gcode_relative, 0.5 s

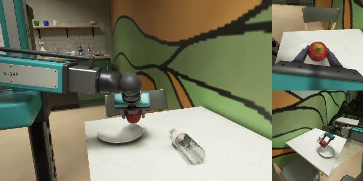R 58 602 809, -72 20 -66, 27 96 0, 73. Camera 883 392 1118, -94 26 -23, 27 96 -4

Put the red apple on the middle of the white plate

G91 G1 X-1.6 Y-51.0 Z-31.0 A0.1 B-0.7 C2.6 S66.8
